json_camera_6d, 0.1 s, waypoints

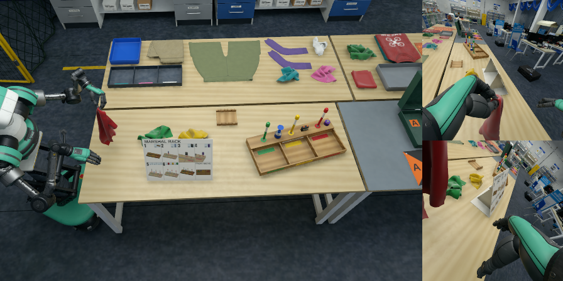R -697 110 1668, 0 54 84, 100 -8 5, 96, tips 15 -12 123, 21 106 124, 4 106 125, -13 107 122, -28 104 102. L -651 -190 1693, 4 98 22, -100 4 -2, 0, tips 14 -44 122, 20 -56 126, 3 -52 124, -12 -49 122, -28 -50 109. Base. Camera 1725, 0 -53 -84
{"right": {"position": [-0.697, 0.110, 1.668], "rotation": [-0.090, -0.841, 0.533, 0.996, -0.075, 0.050], "gripper": 0.096, "thumb": [0.015, -0.012, 0.123], "index": [0.021, 0.106, 0.124], "middle": [0.004, 0.106, 0.125], "ring": [-0.013, 0.107, 0.122], "little": [-0.028, 0.104, 0.102]}, "left": {"position": [-0.651, -0.190, 1.693], "rotation": [0.031, 0.216, -0.976, -0.999, 0.041, -0.022], "gripper": 0.000, "thumb": [0.014, -0.044, 0.122], "index": [0.020, -0.056, 0.126], "middle": [0.003, -0.052, 0.124], "ring": [-0.012, -0.049, 0.122], "little": [-0.028, -0.050, 0.109]}, "base": [0.000, 0.000, 0.000]}

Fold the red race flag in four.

{"right": {"position": [-0.698, 0.110, 1.667], "rotation": [-0.091, -0.841, 0.533, 0.996, -0.075, 0.050], "gripper": 0.096, "thumb": [0.015, -0.012, 0.123], "index": [0.021, 0.106, 0.124], "middle": [0.004, 0.106, 0.125], "ring": [-0.013, 0.107, 0.122], "little": [-0.028, 0.104, 0.102]}, "left": {"position": [-0.651, -0.190, 1.693], "rotation": [0.031, 0.216, -0.976, -0.999, 0.041, -0.022], "gripper": 0.000, "thumb": [0.020, -0.074, 0.105], "index": [0.020, -0.034, 0.116], "middle": [0.004, -0.045, 0.120], "ring": [-0.012, -0.049, 0.122], "little": [-0.027, -0.051, 0.109]}, "base": [0.000, 0.000, 0.000]}
